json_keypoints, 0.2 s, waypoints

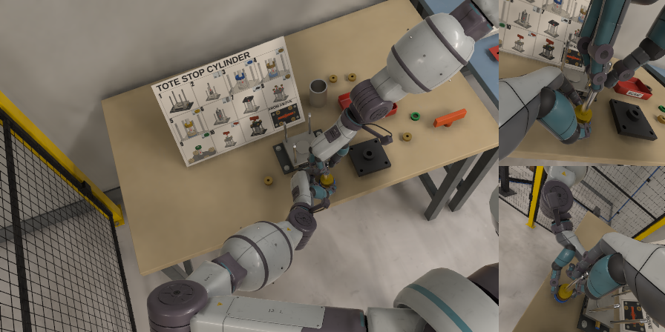R 597 63 138, 0 0 -100, 22 98 0, 0, tips 21 49 152, 36 70 156, 8 64 152. L 597 69 36, 2 -76 -65, -100 -3 0, 21, tips 21 -29 153, 22 -86 155, 9 -56 79. Base. Camera 121 445 1350, 44 -14 -89, -52 -85 -12
{"right": {"points": [596.4, 63.6, 257.8, 594.4, 53.3, 137.9, 598.7, 72.8, 137.8], "thumb": [21.1, 49.0, 152.5], "index": [36.1, 69.8, 155.9], "middle": [7.8, 63.8, 152.3]}, "left": {"points": [595.1, 160.9, 113.0, 576.8, 68.8, 35.6, 617.8, 69.9, 35.5], "thumb": [20.7, -29.4, 152.5], "index": [22.3, -85.9, 154.9], "middle": [9.1, -55.6, 78.5]}, "base": [0.0, 0.0, 0.000]}

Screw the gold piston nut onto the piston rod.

{"right": {"points": [595.5, 64.5, 258.1, 594.2, 54.1, 138.1, 597.3, 73.8, 138.0], "thumb": [23.7, 68.9, 144.8], "index": [31.6, 55.4, 150.6], "middle": [7.7, 58.3, 149.6]}, "left": {"points": [594.3, 162.6, 113.4, 583.3, 70.6, 36.1, 609.5, 71.3, 36.0], "thumb": [24.0, -52.5, 146.5], "index": [25.5, -63.9, 148.7], "middle": [9.1, -55.6, 79.3]}, "base": [0.1, 0.2, 0.000]}
